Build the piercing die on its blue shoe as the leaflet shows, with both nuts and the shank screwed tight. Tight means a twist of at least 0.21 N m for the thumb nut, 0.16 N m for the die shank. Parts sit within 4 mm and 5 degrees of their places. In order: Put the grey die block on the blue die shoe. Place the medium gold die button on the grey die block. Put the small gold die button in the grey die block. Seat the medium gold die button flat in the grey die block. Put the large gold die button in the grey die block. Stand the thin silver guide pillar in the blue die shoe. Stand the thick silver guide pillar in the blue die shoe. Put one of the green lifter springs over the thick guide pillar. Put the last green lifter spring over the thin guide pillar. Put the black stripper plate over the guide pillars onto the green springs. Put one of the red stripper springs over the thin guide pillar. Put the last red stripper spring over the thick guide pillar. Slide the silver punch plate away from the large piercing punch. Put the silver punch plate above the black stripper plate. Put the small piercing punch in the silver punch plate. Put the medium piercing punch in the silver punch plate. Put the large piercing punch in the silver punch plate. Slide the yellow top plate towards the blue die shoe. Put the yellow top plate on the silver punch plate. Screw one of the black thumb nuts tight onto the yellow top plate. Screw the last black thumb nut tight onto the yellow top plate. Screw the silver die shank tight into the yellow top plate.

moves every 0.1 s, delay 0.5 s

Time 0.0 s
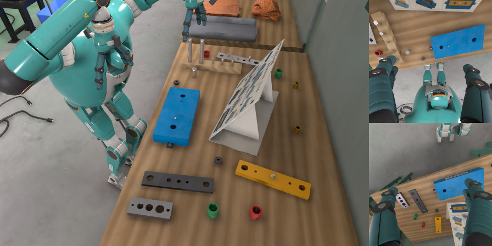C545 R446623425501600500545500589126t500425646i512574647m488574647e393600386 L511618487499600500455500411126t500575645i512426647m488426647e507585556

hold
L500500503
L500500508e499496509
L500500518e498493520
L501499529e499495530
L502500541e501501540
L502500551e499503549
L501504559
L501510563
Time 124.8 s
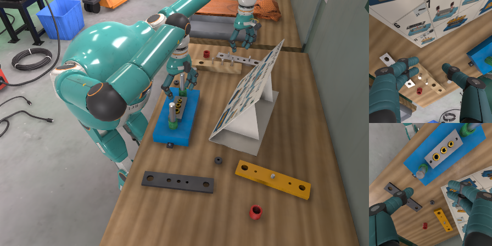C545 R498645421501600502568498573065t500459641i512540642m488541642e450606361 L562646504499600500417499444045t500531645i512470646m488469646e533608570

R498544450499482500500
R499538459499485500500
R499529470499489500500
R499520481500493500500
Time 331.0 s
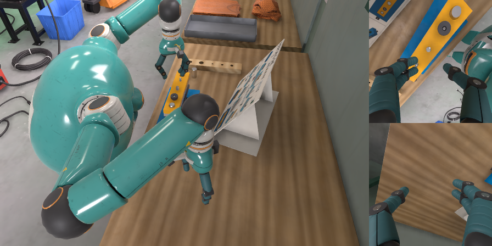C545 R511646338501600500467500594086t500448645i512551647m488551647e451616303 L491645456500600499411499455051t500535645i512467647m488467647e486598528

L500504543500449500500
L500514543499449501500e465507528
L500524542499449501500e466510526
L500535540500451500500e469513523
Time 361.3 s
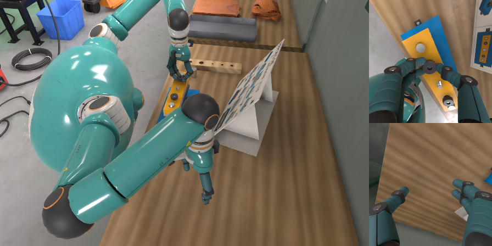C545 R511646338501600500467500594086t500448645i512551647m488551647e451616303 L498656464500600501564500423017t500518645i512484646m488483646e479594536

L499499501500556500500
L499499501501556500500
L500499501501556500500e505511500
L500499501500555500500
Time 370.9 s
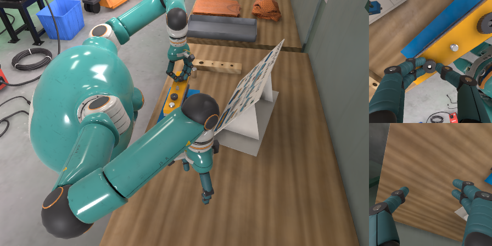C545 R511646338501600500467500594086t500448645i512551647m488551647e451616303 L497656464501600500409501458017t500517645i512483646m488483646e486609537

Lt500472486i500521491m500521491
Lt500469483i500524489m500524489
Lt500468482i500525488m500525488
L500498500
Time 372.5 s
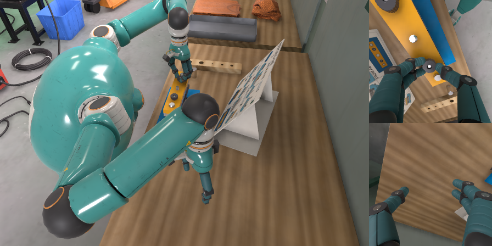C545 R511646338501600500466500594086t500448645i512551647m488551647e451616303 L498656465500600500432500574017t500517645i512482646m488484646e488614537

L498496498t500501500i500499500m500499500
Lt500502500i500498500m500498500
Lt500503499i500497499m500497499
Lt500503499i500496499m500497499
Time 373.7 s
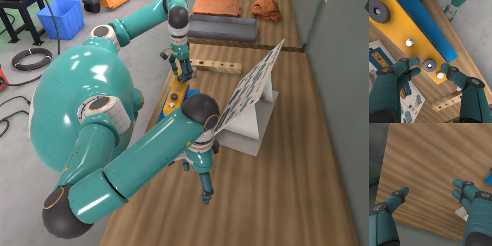C545 R511646338501600500467500594086t500448645i512551647m488551647e451616303 L497655464499600500441499581049t500533645i512468647m488467646e488614536

L508486530500466500500e474480523
L510494539499458500500e472492529
L511499544499452500500e471498530
L512504546500450500500e470500529
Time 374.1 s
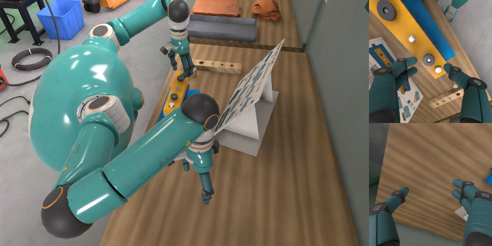C545 R511646338501600500466500594086t500448645i512551647m488551647e451616303 L498648467499600500433499574052t500535646i512466646m488466646e486608537

L512510546500450500500e471504527
L512521546500449499500e472508525
L512532546500449499500e473511523
L511542546500449500500
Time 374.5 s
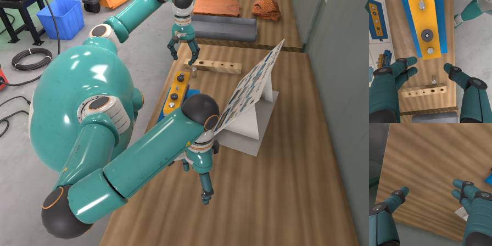C545 R511646338501600500467500594086t500448645i512551647m488551647e451616303 L502644483499600499403500523052t500535646i512466646m488466647e473603549

L511546545500451500500
L510544539500457499500
L508538532500464499500
L505526522500475499500
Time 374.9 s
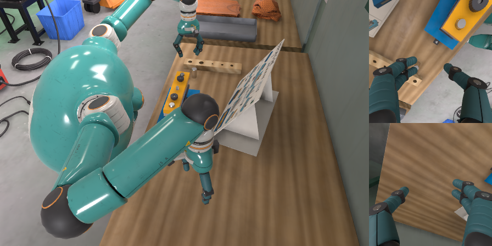C545 R511646338501600500466500594086t500448645i512551647m488551647e451616303 L507653503500600499414500449052t500535646i512466646m488466647e461606560

L504516514500485499500
L502507506501493500500
L500502502
L500500500500500500500
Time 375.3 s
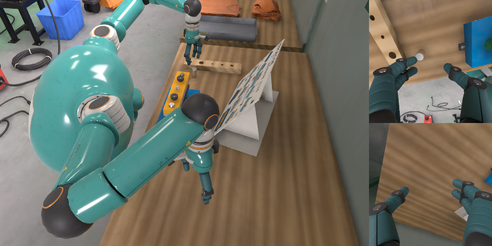C545 R511646338501600500467500594086t500448645i512551647m488551647e451616303 L511670518501600499457499410052t500535646i512466646m488466647e455612566

hold
Lt500496500i500504500m500504500
L500504500t500495500i500505500m500505500
L501509500t500495500m500505500
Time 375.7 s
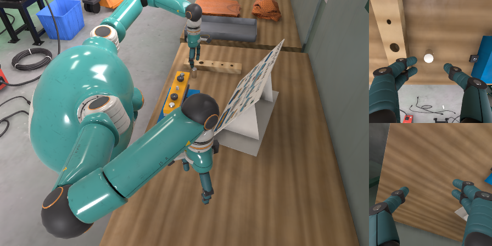C545 R511646338501600500467500594086t500448645i512551647m488551647e451616303 L512676523501600500477500403052t500535646i512466646m488466647e452615568

L502515501500500501500t500495500i500505500m500505500
L502520502t500495500i500505500m500505500
L501523501500500501500t500495500i500505500m500505500
L500522500t500495500i500505500m500505500
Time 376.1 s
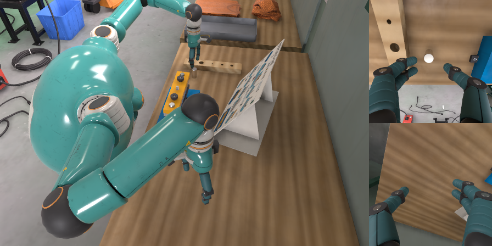C545 R511646338501600500467500594086t500448645i512551647m488551647e451616303 L513676523501600499477500403047t500532646i512468646m488468647e452616568

L501517500t500495500i500505500m500505500
L500511500t500495500i500505500m500505500
L500506500t500495500i500505500m500505500
Lt500495500i500505500m500505500
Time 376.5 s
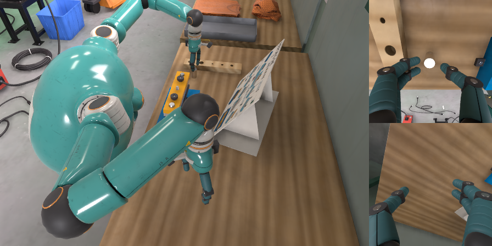C545 R511646338501600500466500594086t500448645i512551647m488551647e451616303 L513683524500600499477499403037t500527646i512473646m488473647e453618568

Lt500495500i500505500m500505500
Lt500499500i500505500m500501500
Lt500496499i500502499m500503499
Lt500490496i500506497m500507497
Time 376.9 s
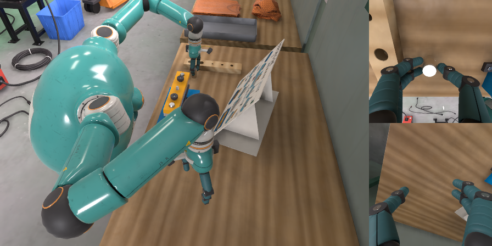C545 R511646338501600500466500594086t500448645i512551647m488551647e451616303 L513690524499600499477499403026t500522646i512479646m488479647e454621568

Lt500485494i500510496m500511496
Lt500488495i500508497m500509497
hold
Li500509497m500509497
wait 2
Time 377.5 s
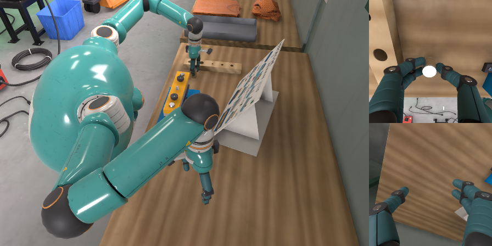C545 R511646338501600500467500594086t500448645i512551647m488551647e451616303 L513690524499600499477499403018t500518645i512482646m488482646e454621568

L500495500
L500490499500498500500
L499482494500493500500
L497474489500487500500
L495466482500479500500t500488495i500510497m500510497
L494460477500471500500t500486494i500511496m500512496e506481492
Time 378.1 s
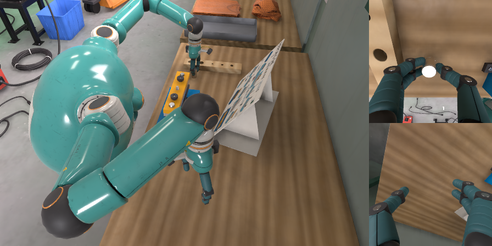C545 R511646338501600500467500594086t500448645i512551647m488551647e451616303 L513690524499600499477499403018t500517645i512482646m488482646e454621568

L493457470500463500500t500484494i500512496m500513496
L492456465499458500500
L491457464499456500500
L491457464500455500500e514475482
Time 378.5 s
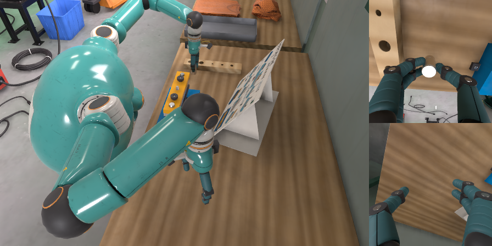C545 R511646338501600500467500594086t500448645i512551647m488551647e451616303 L512679519500600499496499400018t500517645i512482646m488482646e455617567

L491457464500454500500e513471479
L491459463499454500500e512471477
L491466463499455500500e511472476
L491474464499455500500
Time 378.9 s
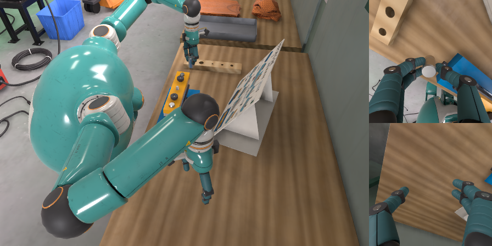C545 R511646338501600500467500594086t500448645i512551647m488551647e451616303 L509663507500600499546499411018t500517645i512482646m488482647e458610563

L492482464499454500500
L491490464499454500500
L491496464499455500500
L491499464499455500500e506479472
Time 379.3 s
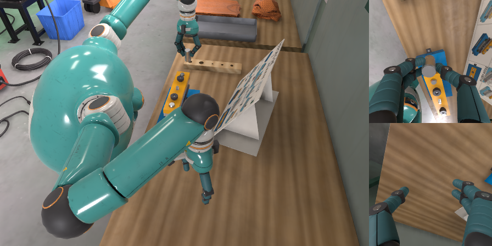C545 R511646338501600500467500594086t500448645i512551647m488551647e451616303 L505643489501600500594499467017t500517645i512482646m488482647e465596552

L491499464499455500500e504477469
L491499464499455500500e503478469
L492500467499458500500e502481470
L493501471499462500500e500484472
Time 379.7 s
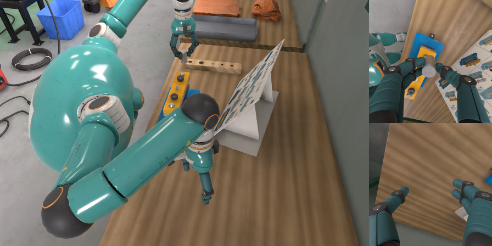C545 R511646338501600500466500594086t500448645i512551647m488551647e451616303 L501638476501600500597499526017t500517645i512482646m488482647e468589544

L494505477499470500500e500488478
L496509483499478500500
L498511490500487500500
L499510496500495500500
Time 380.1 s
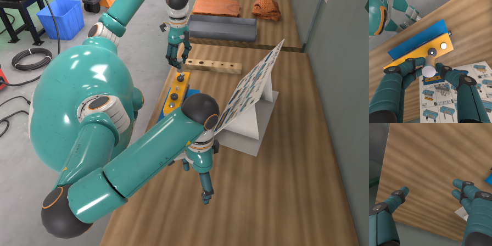C545 R511646338501600500467500594086t500448645i512551647m488551647e451616303 L497638460501600501560499580017t500517645i512482646m488482647e471579531

hold
L500501500499500500500
hold
hold
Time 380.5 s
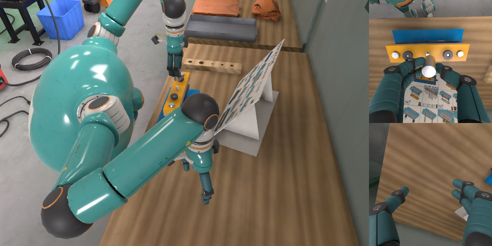C545 R511646338501600500467500594086t500448645i512551647m488551647e451616303 L495642451500600501522499598017t500517645i512482646m488482647e471574520

hold
hold
hold
hold
